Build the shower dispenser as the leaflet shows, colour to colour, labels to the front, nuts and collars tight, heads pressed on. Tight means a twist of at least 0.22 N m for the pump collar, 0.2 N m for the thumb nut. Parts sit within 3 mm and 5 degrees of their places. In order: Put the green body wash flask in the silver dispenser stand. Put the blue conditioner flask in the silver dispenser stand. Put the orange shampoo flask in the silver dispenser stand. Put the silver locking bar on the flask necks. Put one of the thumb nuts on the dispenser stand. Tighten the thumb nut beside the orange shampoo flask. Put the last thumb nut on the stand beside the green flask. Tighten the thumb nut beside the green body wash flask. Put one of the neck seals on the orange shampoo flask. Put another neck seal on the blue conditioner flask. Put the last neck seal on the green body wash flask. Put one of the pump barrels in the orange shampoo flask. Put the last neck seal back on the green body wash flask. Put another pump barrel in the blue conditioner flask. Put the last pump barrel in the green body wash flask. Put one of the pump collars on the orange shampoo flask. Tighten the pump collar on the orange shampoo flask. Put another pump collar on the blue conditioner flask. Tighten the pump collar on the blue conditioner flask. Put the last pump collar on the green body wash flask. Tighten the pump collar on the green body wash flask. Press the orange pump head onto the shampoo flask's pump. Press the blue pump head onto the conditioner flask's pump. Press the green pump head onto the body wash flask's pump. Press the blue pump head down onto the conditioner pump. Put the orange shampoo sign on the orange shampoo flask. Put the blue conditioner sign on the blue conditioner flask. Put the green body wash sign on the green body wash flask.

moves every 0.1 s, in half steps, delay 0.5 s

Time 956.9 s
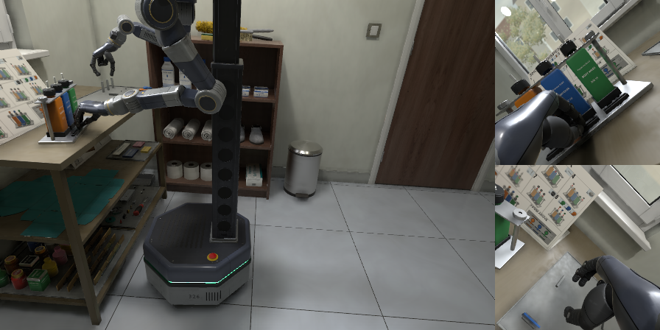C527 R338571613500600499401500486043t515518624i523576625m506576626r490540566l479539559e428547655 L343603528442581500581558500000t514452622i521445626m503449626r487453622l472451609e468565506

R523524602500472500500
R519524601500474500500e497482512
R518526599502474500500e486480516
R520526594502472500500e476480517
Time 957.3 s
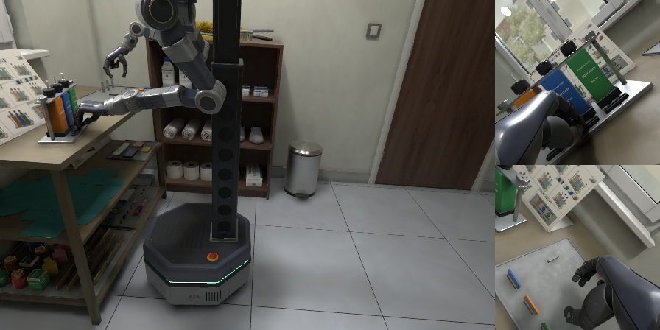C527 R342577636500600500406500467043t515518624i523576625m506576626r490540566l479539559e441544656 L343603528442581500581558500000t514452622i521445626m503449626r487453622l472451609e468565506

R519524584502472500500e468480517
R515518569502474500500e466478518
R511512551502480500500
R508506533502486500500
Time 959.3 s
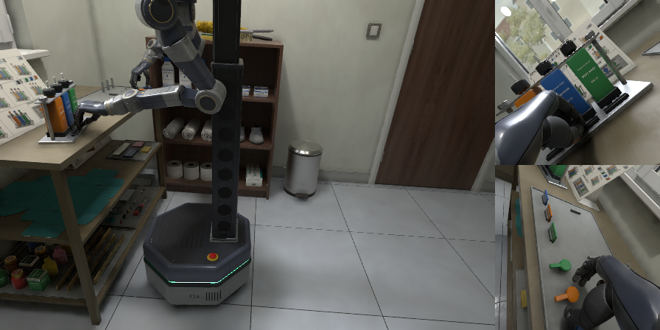C527 R353601679500600500429500430043t515518624i523576625m506576626r490540566l479539559e431542659 L343603528442581500581558500000t514452622i521445626m503449626r487453622l472451609e468565506

hold
hold
R498498496
hold
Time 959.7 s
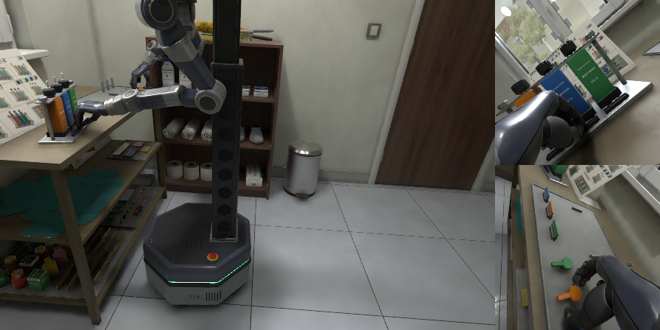C527 R353603680500600500429500430043t515518624i523576625m506576626r490540566l479539559e432541659 L343603528442581500581558500000t514452622i521445626m503449626r487453622l472451609e468565506

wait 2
Rt500508500i500492500m500491500
Rt500512500i500488500m500487500
Ri500488500
Rt500503500i500494500
Rt500499500i500499500m500498499
Rt501512497i499495498m500494497r500500499l500500499
Rt503524492i499490496m500489495r500500497l501500497
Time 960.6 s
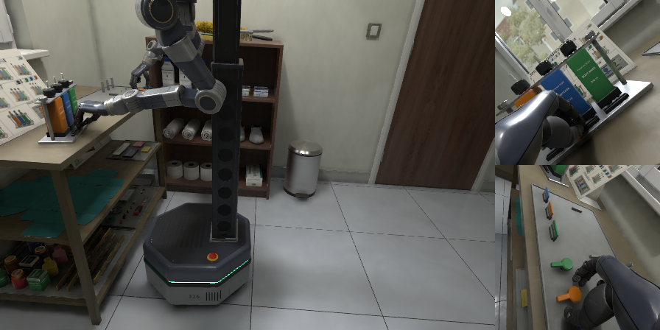C527 R353602679500600500429500430035t515521624i523572626m506572626r490540566l479539559e431541659 L343603528442581500581558500000t514452622i521445626m503449626r487453622l472451609e468565506

Rt503529489i498487495m499487494
Rt503526491i498488496r500500497
Rt502525491i498487496m499486494r500500497l501500498
Rl501500498
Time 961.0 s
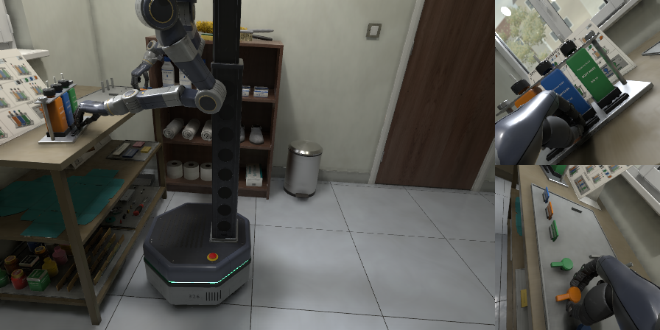C527 R353602679500600500429500430024t515526624i524565626m506564626r490540566l479539559e431541659 L343603528442581500581558500000t514452622i521445626m503449626r487453622l472451609e468565506

Rt502523492i499488496m501488495r500500497l500500498
Rt501521493i498489497m501489496r500500497l500500498
R500488498t501519494i498490497m500490496l500500498
R498466498t501517495i498491498m499490497r500501498l500501498
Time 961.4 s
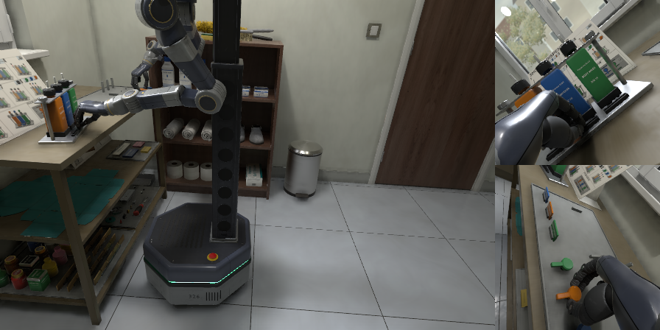C527 R353602679500600500429500430019t515529624i523564625m505563625r490540562l479539556e431541659 L343603528442581500581558500000t514452622i521445626m503449626r487453622l472451609e468565506

R496446484t501516496i499492498m499491497r500501498
R494434462t500515496
R492436441500498500500t500514496i499493498m500493497r500501499l500501499e524490503
R489448417500496500500t500513496i499494498e522496500
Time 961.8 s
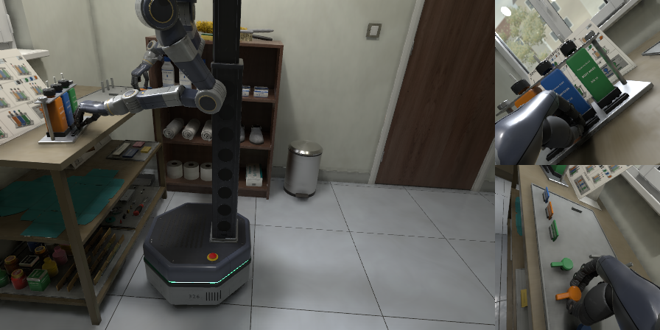C527 R353602679500600500429500430020t515529624i524564625m507564625r490540559l479539554e432541659 L343603528442581500581558500000t514452622i521445626m503449626r487453622l472451609e468565506

R488462401500494500500t500512497m500494498r499501499l500501499e515506494
R485470395r499501499l500501499e507510493
R485474393498496498500t501514496m500493497r499501499e499510494
R485476395498494500500t501515496i499493498m500492497r500502499e494508497
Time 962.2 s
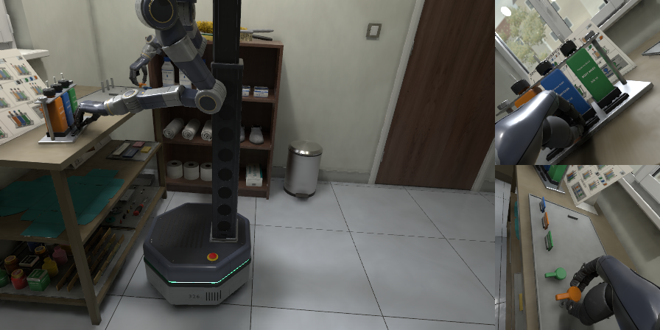C527 R352590674500600501429500430020t515528624i524564625m506563626r490541557l479540552e436539660 L343603528442581500581558500000t514452622i521445626m503449626r487453622l472451609e468565506

R485476395500494500500e488506499
R485472393500496500500r500501500e478504500
R484470391498496500500e470500503
R484472391498496500500
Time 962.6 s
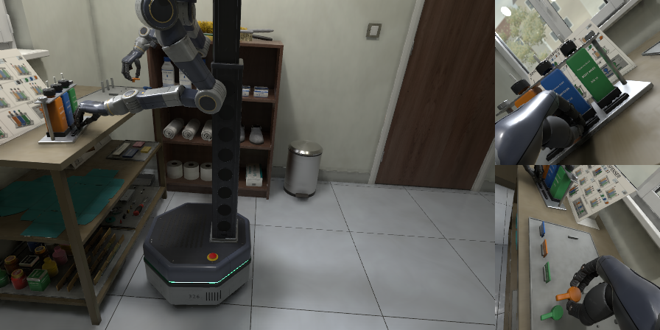C527 R349582653500600501431500427021t514528624i524563625m506564626r490542556l478541551e438540659 L343603528442581500581558500000t514452622i521445626m503449626r487453622l472451609e468565506

R485476393500494500500
R485478393
R485478395500496500500e439494498
R483476395498494500500e429488497
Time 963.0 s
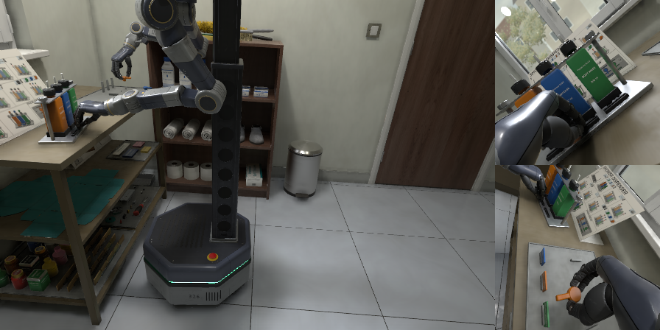C527 R346576630500600501434500425020t515528624i524563625m506563626r490543556l478542550e434541659 L343603528442581500581558500000t514452622i521445626m503449626r487453622l472451609e468565506

R481474395e419486492
R481472393500496500500e410484485
R483470391500494500500e405482476
R484472391e406482468
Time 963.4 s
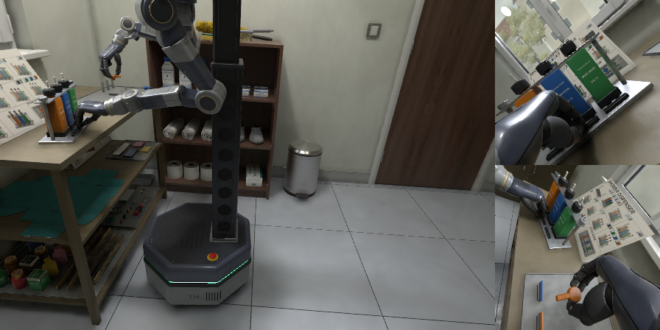C527 R343571606500600500437500423020t515528624i524563625m506564626r490543556l478542550e421540659 L343603528442581500581558500000t514452622i521445626m503449626r487453622l472451609e468565506

R485474393500496500500e407482459
R485476395500496502500e410480451
R485476395500496502500e414476443
R485476393498494500500e416472432
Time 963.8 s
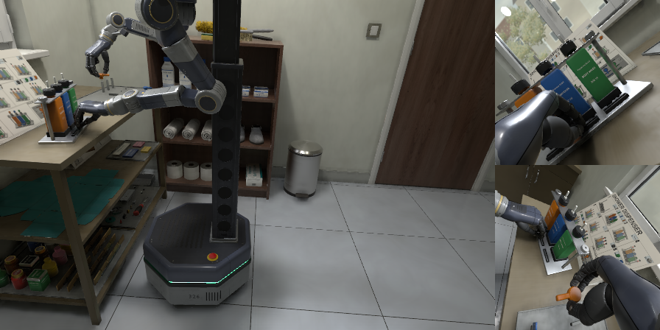C527 R339565583501600500440501420020t515528624i524563625m506564626r490543556l478542550e401536656 L343603528442581500581558500000t514452622i521445626m503449626r487453622l472451609e468565506

R485478393498494500500
R487476393
R487474395500496502500
R485474395500494502500e445466413
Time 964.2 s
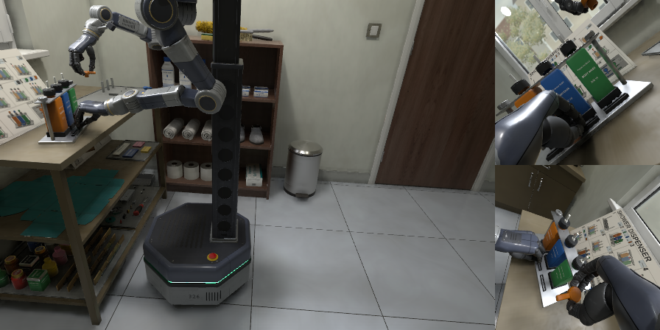C527 R335559560500600501443501418020t515528624i524563625m506564626r490543556l478542550e381531645 L343603528442581500581558500000t514452622i521445626m503449626r487453622l472451609e468565506

R488476401e455464416
R489476413498496500500e468472427
R491482433498496500500
R495488452498496500500
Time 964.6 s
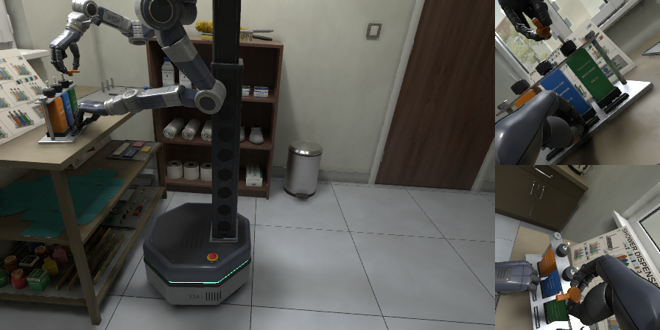C527 R332554536500600500445500416020t515528624i524563625m506564626r490543556l478542550e365525627 L343603528442581500581558500000t514452622i521445626m503449626r487453622l472451609e468565506

R497494470
hold
R500500498500500502500
R500500500
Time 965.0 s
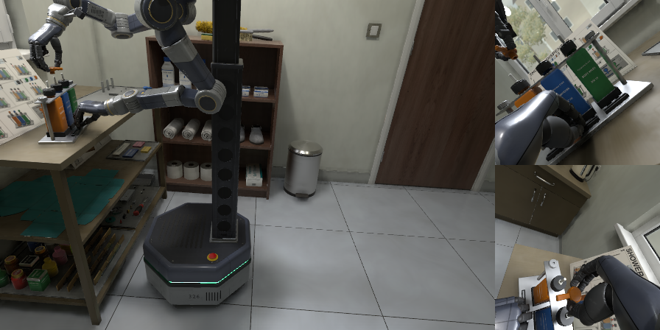C527 R329549516500600500449501414020t515528624i524563625m506564626r490543556l478542550e357519610 L343603528442581501581558500000t514452622i521445626m503449626r487453622l472451609e468565506

hold
hold
hold
hold
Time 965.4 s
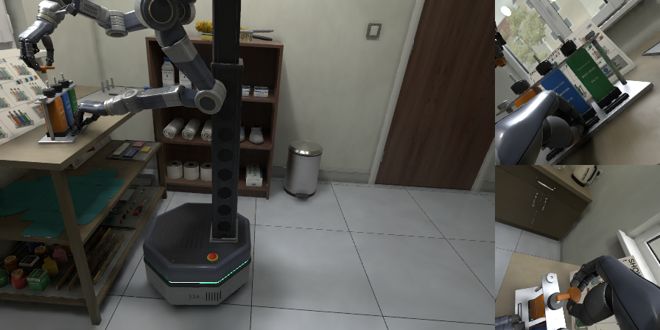C527 R329548511500600500450500413020t515528624i524563625m506564626r490543556l478542550e356518607 L343603528442581501581558500000t514452622i521445626m503449626r487453622l472451609e468565506

R500502502
hold
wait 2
R504512496500494500500
R506524495502490500500
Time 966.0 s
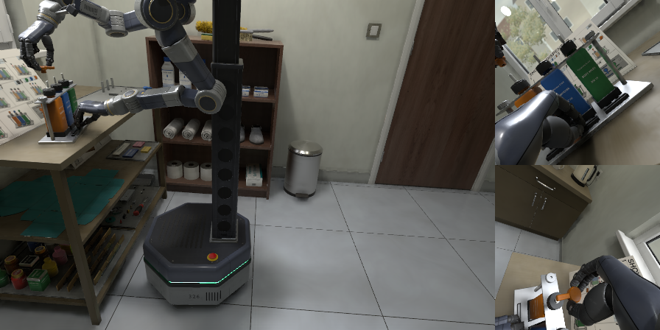C527 R329548511500600500450500413020t515528624i524563625m506564626r490543556l478542550e356518607 L343603528442581501581558500000t514452622i521445626m503449626r487453622l472451609e468565506

R506528497502492500500
R504524498500496500500
R500520500
R500516500500498500500
hold
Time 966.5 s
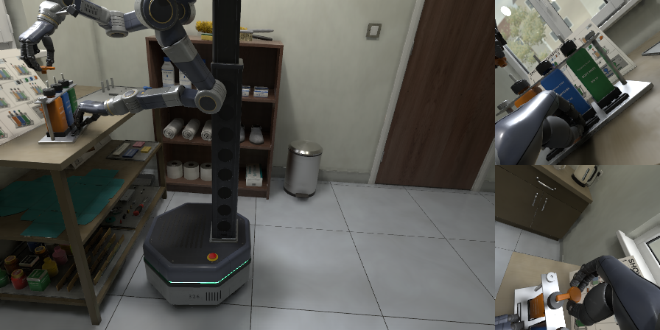C527 R329550511500600500452500412020t515528624i524563625m506564626r490543556l478542550e357520607 L343603528442581501581558500000t514452622i521445626m503449626r487453622l472451609e468565506

Rt502514496i499493498m500492497
Rt502514496
Rt502514496m500492497
Rt502518495i498491498m500491497l500500501
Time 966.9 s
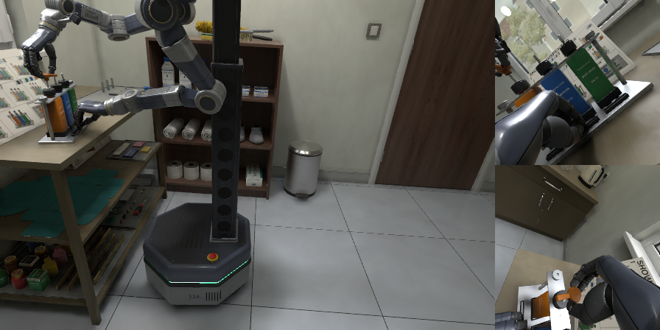C527 R330555510500600500455500411017t515530624i524562625m506562625r490543556l478542550e357522607 L343603528442581500581558500000t514452622i521446625m503449626r487453622l472451609e468565506

R500506500500498498500t503527490i497487496m500486495r500500501
R502508500500496498500t503531488i497484495m500484494
R502510502t503530488m499484493
R502514502t503529489i498485495m499485493r500500499
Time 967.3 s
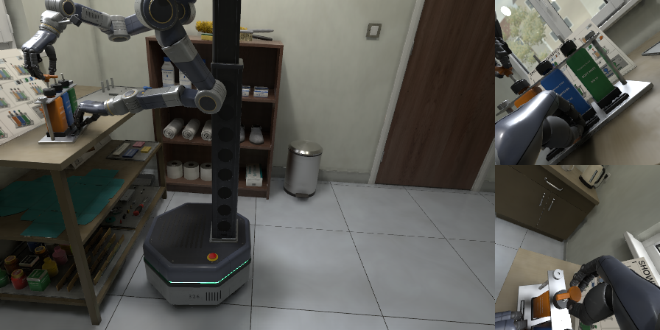C527 R330555510500600500456500410020t515528624i524563625m506563625r490543556l478542550e357522607 L343603528442581501581558500000t514452622i521445626m503449626r487453622l472451609e468565506

R502518502502500500500t502527490
R502520500t502525491i498486495m500486494
R502520500
R502518502t502524492i498487496m500487495
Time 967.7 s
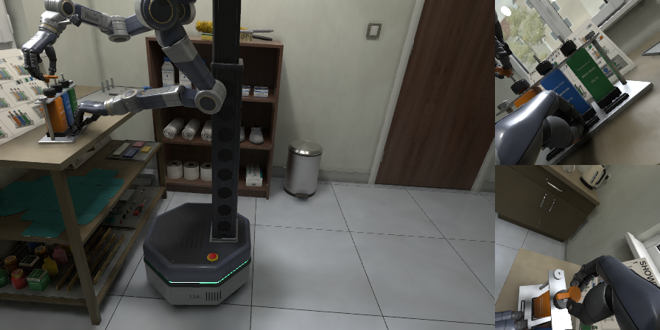C527 R330555510500600500457500410019t515529624i523563626m507563626r490543557l478542551e358523608 L343603528442581501581558500000t514452622i521445626m503449626r487453622l472451609e468565506

R502514502e500498504
R502512502
R502506502
R502500502i498488496m500488495
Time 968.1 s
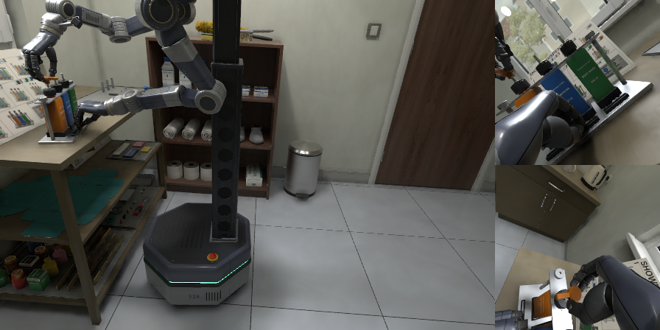C527 R330557510500600500457500410019t515529624i524563625m506563625r490543556l478542551e358524608 L343603528442581501581558500000t514452622i521445626m503449626r487453622l472451609e468565506

R502496500t502523492
R502492500
hold
hold
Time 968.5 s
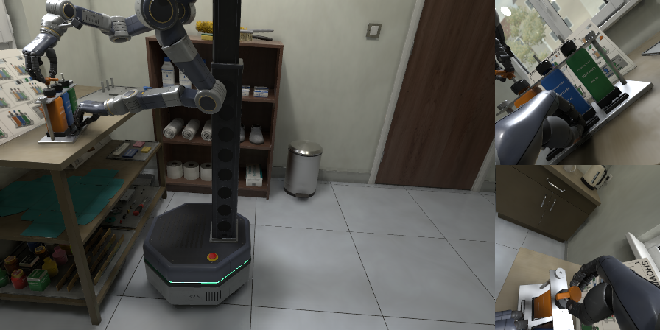C527 R330557510500600500457500410019t515529624i524563626m506563626r490543556l478542551e358523608 L343603528442581500581558500000t514452622i521445626m503449626r487453622l472451609e468565506

Rt501517495i498491497m500491496
Rt500506499i499497499m500497499
R502492500t500499500i500501500m500501500
Rt500498500i500502500m500502500
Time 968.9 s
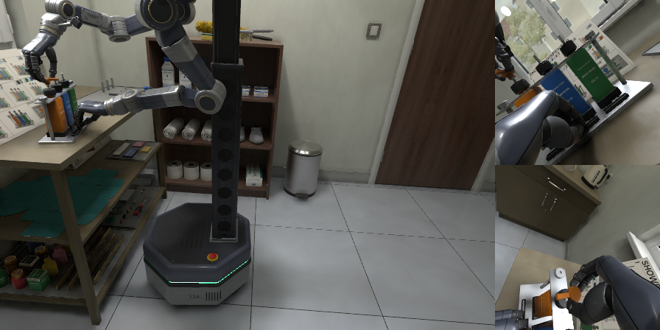C527 R330557511500600501457501410020t515529624i524563626m506564626r490543556l478542551e358523608 L343603528442582501582558500000t514452622i521445626m503449626r487453622l472451609e468565506

Rt500497500i500503500m500503500
Rt500496500i500504500m500503500
Rt500490500i500510500m500511499r500498503l501498502
Rt500492500m500509499r500499503l500499503
Rt500495500m500506499r500498507l501498506
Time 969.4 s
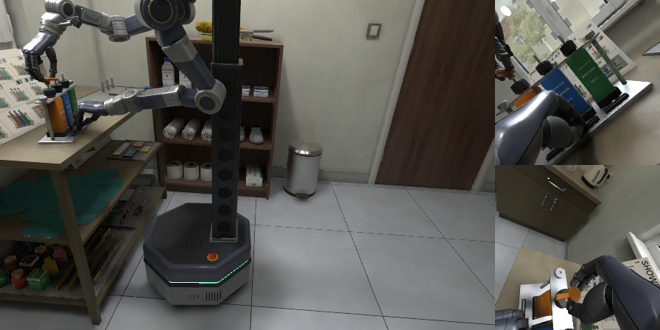C527 R330556511500600501457501410024t515527624i524566626m506566626r490543556l478542551e358522608 L343603528442582501582558500000t514452622i521445626m503449626r487453622l472451609e468565506

Rr500499504
R500498500l500500503
R500480502r500500502l500500502
R501462508500502500500l500500502
